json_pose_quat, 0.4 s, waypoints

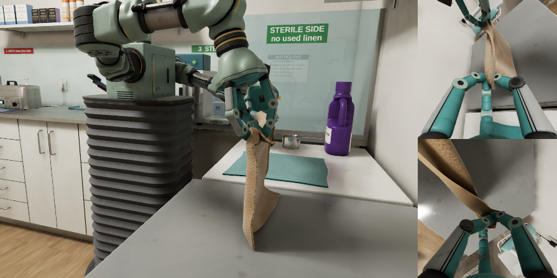R 584 -580 1048, 35 -12 -93, 53 -79 31, 7, tips 0 5 144, 7 9 148, -18 0 143. L 581 -363 1049, 32 -85 -41, -94 -22 -26, 0, tips 0 10 147, 6 -6 147, -4 -5 147. Camera 655 -1090 1142, -29 93 -21, 95 30 2
{"right": {"position": [0.584, -0.580, 1.048], "rotation": [0.116, 0.933, 0.304, 0.151], "gripper": 0.007, "thumb": [0.000, 0.005, 0.144], "index": [0.007, 0.009, 0.148], "middle": [-0.018, 0.000, 0.143]}, "left": {"position": [0.581, -0.363, 1.049], "rotation": [0.242, 0.615, -0.574, 0.484], "gripper": 0.000, "thumb": [0.000, 0.010, 0.147], "index": [0.006, -0.006, 0.147], "middle": [-0.004, -0.005, 0.147]}}

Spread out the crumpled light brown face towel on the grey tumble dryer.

{"right": {"position": [0.506, -0.580, 1.001], "rotation": [0.083, 0.932, 0.303, 0.179], "gripper": 0.016, "thumb": [0.000, 0.021, 0.132], "index": [-0.020, -0.012, 0.124], "middle": [0.004, -0.003, 0.131]}, "left": {"position": [0.502, -0.363, 1.002], "rotation": [0.180, 0.473, -0.710, 0.489], "gripper": 0.026, "thumb": [0.000, -0.014, 0.132], "index": [-0.020, 0.011, 0.125], "middle": [0.022, 0.013, 0.124]}}
